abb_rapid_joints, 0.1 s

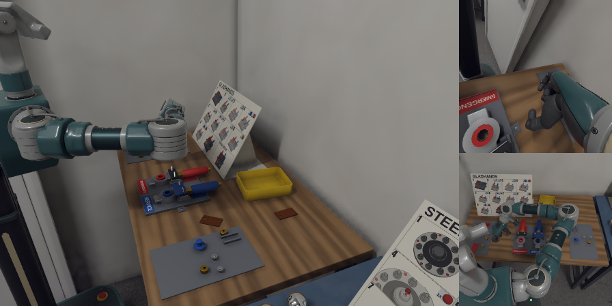R joints 90 39 -97 106 121 -66 -57, 409 -4 947, -6 -6 -100, -46 89 -2, 30, tips 16 16 107, 16 78 107, 6 43 74, -10 40 65, -21 40 59. Torso joints 681. Base. Camera 51 -1087 1530, 49 74 -46, 83 -56 -1
MoveAbsJ [90.1,38.7,-96.7,105.8,120.7,-65.6,-57.4], vmax, fine, tool0;
g_MoveTo 29.5;
Set_thumb [16.0,15.8,106.9];
Set_index [16.0,77.5,107.3];
Set_middle [6.2,43.2,74.1];
Set_ring [-9.9,39.9,65.4];
Set_little [-21.4,39.8,59.0];
Set_torso [681.3];
Set_base [0.0,0.0,0.0];

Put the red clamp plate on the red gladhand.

MoveAbsJ [91.7,32.9,-98.8,107.9,113.2,-54.3,-39.1], vmax, fine, tool0;
Set_thumb [15.9,15.5,106.5];
Set_middle [6.2,43.2,74.2];
Set_ring [-9.9,40.6,66.0];
Set_little [-20.8,38.7,59.7];
Set_base [0.0,0.1,0.0];
